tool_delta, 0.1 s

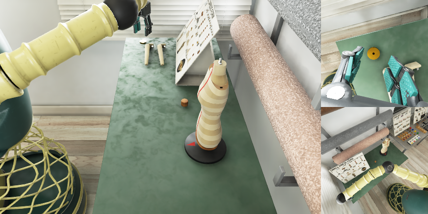R -90 624 1316, 1 100 2, 87 0 -50, 56. Base. Camera 698, 0 66 75, 100 -1 0

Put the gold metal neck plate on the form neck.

R503497512500498489500 B500500500
